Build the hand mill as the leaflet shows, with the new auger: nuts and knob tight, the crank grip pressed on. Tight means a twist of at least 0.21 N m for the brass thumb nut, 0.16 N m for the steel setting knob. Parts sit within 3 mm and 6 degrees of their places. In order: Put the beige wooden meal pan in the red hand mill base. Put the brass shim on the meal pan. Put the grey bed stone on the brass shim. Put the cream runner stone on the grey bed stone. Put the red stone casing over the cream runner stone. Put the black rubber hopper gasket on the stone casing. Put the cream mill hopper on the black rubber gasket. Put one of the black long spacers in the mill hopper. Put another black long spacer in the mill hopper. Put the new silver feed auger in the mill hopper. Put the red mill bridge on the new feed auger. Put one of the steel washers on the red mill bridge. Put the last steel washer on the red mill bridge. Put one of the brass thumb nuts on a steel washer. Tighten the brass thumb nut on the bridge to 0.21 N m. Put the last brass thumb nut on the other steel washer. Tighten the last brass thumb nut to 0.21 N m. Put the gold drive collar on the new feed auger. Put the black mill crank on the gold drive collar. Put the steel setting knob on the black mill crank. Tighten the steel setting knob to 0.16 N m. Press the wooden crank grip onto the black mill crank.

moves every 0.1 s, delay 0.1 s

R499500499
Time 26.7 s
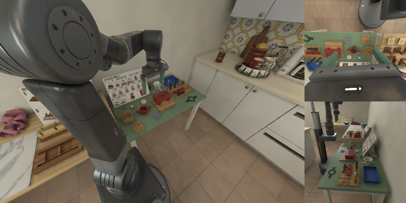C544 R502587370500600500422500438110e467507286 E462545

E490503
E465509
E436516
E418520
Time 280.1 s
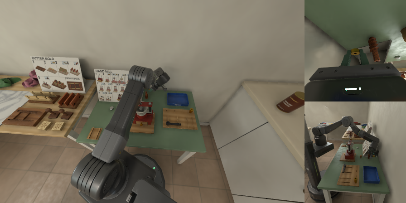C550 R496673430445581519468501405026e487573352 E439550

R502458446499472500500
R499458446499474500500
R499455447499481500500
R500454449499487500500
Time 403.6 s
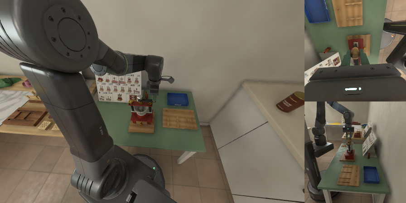C550 R504621359500600500493500400027e462511293 E439550

R497497499
R497496499
hold
hold
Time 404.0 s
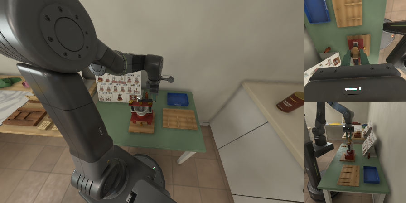C550 R504620358501600500493500400027e462510292 E439550

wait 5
R499500500
R499502500
hold
hold
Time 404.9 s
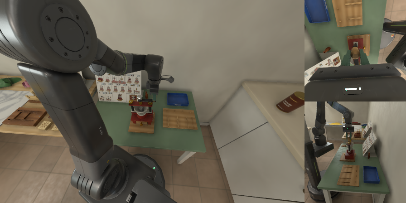C550 R504620359500600500493500400027e462511293 E439550

hold
R498501499500500500514
R498501499500500500513
hold
hold
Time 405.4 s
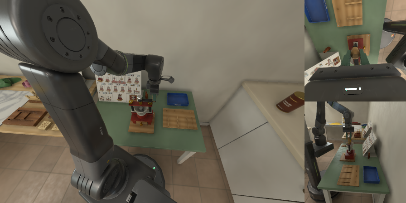C550 R504621358500600500493500400040e462511293 E439550

hold
hold
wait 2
R499491499
R499482499
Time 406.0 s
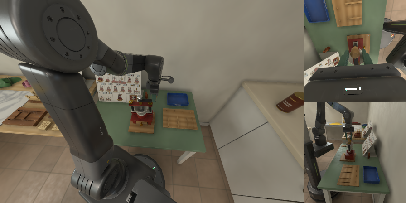C550 R504620358500600500493500400040e462510292 E439550

R498477498
R498475495500500500530
R496475483
R495475471
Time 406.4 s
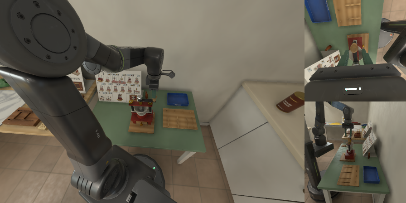C550 R503609355500600500493500400040e459508284 E439550

R496477464
R498481464
R499491474
R499499485
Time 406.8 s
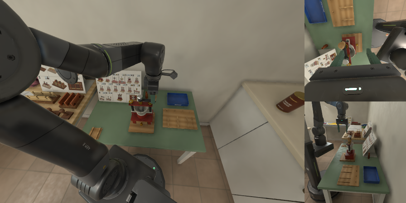C550 R502602342500600501493501400070e455505271 E439550

R499501494
hold
R499500499
hold
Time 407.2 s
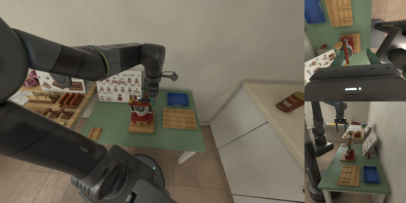C550 R502602340500600500493500400070e455505270 E439550

hold
hold
hold
hold
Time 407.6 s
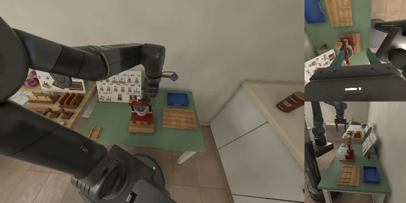C550 R502602340500600500493500400070e455505270 E439550

hold
hold
hold
hold
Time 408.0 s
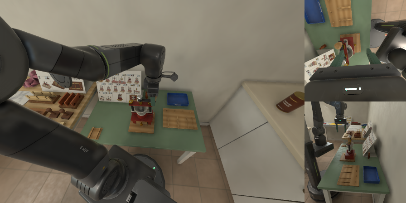C550 R502602340500600500493500400070e455505270 E439550

done
